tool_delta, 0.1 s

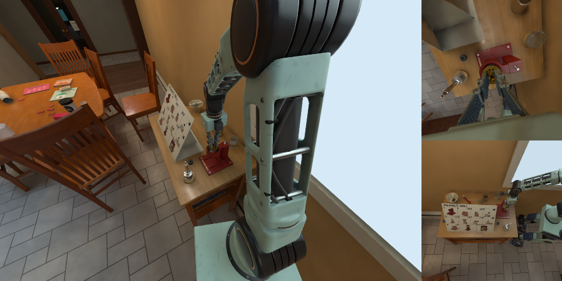R 13 527 457, 0 100 0, 88 0 47, 17. Base. Head -8 48. Camera 699, 0 74 67, 100 0 0

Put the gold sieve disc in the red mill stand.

R500500506500500500492
